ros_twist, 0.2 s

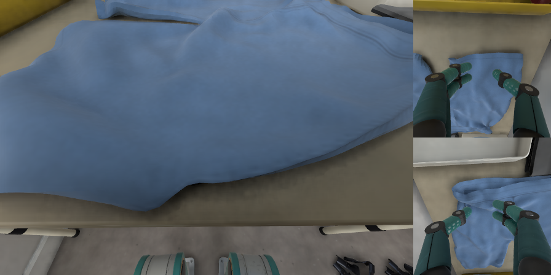R 580 -206 108, 0 0 -100, -100 -1 0, 37, tips 0 -27 145, 12 26 146, -12 26 147. L 582 193 106, 0 0 -100, 100 0 0, 36, tips 0 27 145, 12 -26 146, -12 -26 146. Base. Head 0 54. Camera 164 0 89, 58 0 -81, 0 -100 0

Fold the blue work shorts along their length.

right_twist: {linear: {x: 0.070, y: 0.005, z: -0.010}, angular: {x: 0.00, y: 0.00, z: 0.00}}
right_gripper: {position: 0.037}
right_thumb: {thumb_x: 0.000, thumb_y: 0.000, thumb_z: 0.000}
right_index: {index_x: 0.000, index_y: 0.000, index_z: 0.000}
right_middle: {middle_x: 0.000, middle_y: 0.000, middle_z: 0.000}
left_twist: {linear: {x: 0.123, y: -0.012, z: -0.011}, angular: {x: 0.00, y: 0.00, z: 0.00}}
left_gripper: {position: 0.037}
left_thumb: {thumb_x: 0.000, thumb_y: 0.000, thumb_z: 0.000}
left_index: {index_x: 0.000, index_y: 0.000, index_z: 0.000}
left_middle: {middle_x: 0.000, middle_y: 0.000, middle_z: 0.000}
cmd_vel: {linear: {x: 0.000, y: 0.000}, angular: {z: 0.00}}
head: {pan: 0.00, tilt: 0.00}
